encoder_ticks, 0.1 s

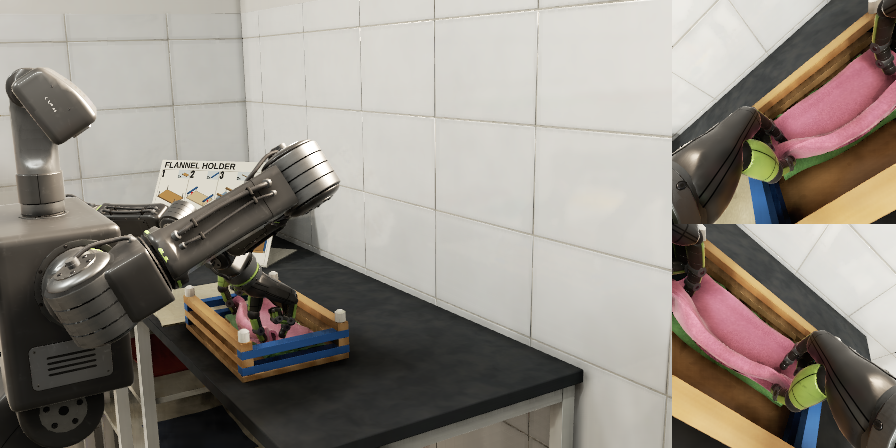R joints 114 3 -115 115 -116 68 -62, 407 71 51, 1 7 -100, 100 6 1, 13, tips 15 27 124, 16 67 125, 7 44 69, -10 41 61, -21 40 56. L joints 61 76 -63 131 58 -65 53, 420 260 48, 1 -7 -100, -99 12 -1, 6, tips 15 -34 124, 15 -66 125, 7 -44 71, -10 -41 63, -21 -40 57. Torso joints 305. Base. Camera -138 -1168 549, 47 85 -21, 87 -49 -3
3349,2088,738,3352,724,2825,1346,13,15,27,124,16,67,125,7,44,69,-10,41,61,-21,40,56,2743,2916,1329,3543,2703,1305,2651,6,15,-34,124,15,-66,125,7,-44,71,-10,-41,63,-21,-40,57,305,0,0,2048

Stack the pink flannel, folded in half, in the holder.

3351,2088,740,3352,727,2827,1346,19,15,21,125,16,73,126,7,44,71,-10,41,63,-21,40,58,2743,2912,1329,3539,2703,1305,2649,6,15,-33,124,15,-66,126,7,-44,71,-10,-41,64,-21,-40,58,305,0,0,2048
